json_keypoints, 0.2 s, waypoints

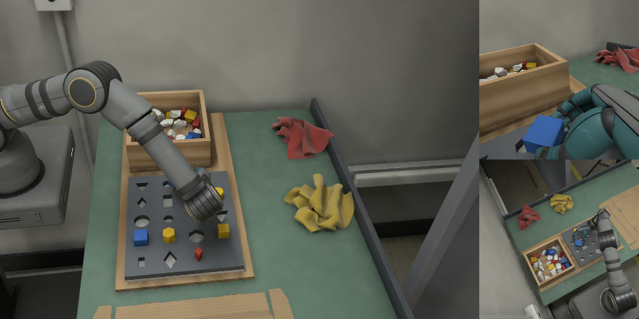R 453 -29 72, -55 54 -63, 72 69 -4, 35, tips 12 15 104, 18 62 105, 4 62 105. Base. Camera 421 -851 897, 15 72 -67, 99 -16 5
{"arm": {"points": [519.5, -93.5, 148.3, 433.5, -47.5, 73.3, 472.7, -9.7, 71.3], "thumb": [12.4, 14.8, 104.4], "index": [18.1, 61.6, 105.1], "middle": [3.9, 62.2, 105.0]}, "base": [0.0, 0.0, 0.000]}

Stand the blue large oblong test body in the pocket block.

{"arm": {"points": [530.1, -72.1, 150.1, 430.8, -30.2, 93.8, 457.1, -3.7, 80.9], "thumb": [12.8, 23.1, 103.3], "index": [17.9, 56.4, 104.1], "middle": [3.7, 59.4, 104.6]}}
